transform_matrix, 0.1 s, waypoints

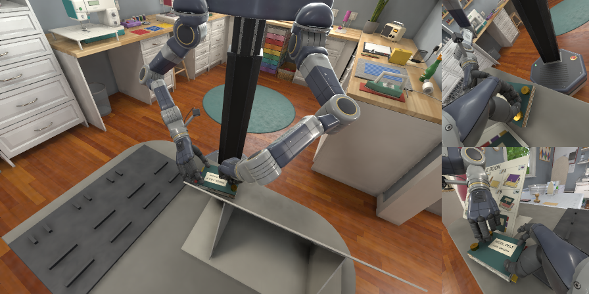R 428 -84 41, 14 70 -70, 98 -1 19, 62, tips 20 20 124, 21 114 119, 4 80 126, -13 115 117, -29 112 97. L 461 23 41, 0 0 -100, 81 58 0, 0, tips 17 -46 120, 23 -56 124, 5 -52 123, -10 -42 56, -23 -42 51. Base. Camera 883 -3 597, -73 -5 -69, -14 99 7
right matrix: -0.126 0.982 0.142 0.428 0.714 -0.010 0.700 -0.084 0.688 0.190 -0.700 0.041; gripper: 0.062; thumb: 0.020 0.020 0.124; index: 0.021 0.114 0.119; middle: 0.004 0.080 0.126; ring: -0.013 0.115 0.117; little: -0.029 0.112 0.097
left matrix: -0.581 0.814 0.005 0.461 0.814 0.581 -0.005 0.023 -0.006 0.001 -1.000 0.041; gripper: 0.000; thumb: 0.017 -0.046 0.120; index: 0.023 -0.056 0.124; middle: 0.005 -0.052 0.123; ring: -0.010 -0.042 0.056; little: -0.023 -0.042 0.051
base: 0.000 0.000 0.000

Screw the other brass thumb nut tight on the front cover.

right matrix: -0.120 0.984 0.133 0.426 0.715 -0.007 0.699 -0.084 0.688 0.179 -0.703 0.034; gripper: 0.060; thumb: 0.014 0.020 0.125; middle: 0.003 0.077 0.126
left matrix: -0.352 0.936 0.000 0.461 0.936 0.352 0.001 0.023 0.001 0.000 -1.000 0.042; gripper: 0.007; thumb: 0.015 -0.034 0.124; index: 0.024 -0.058 0.126; middle: 0.007 -0.058 0.126; ring: -0.010 -0.040 0.066; little: -0.021 -0.038 0.059
base: 0.000 0.000 -0.001
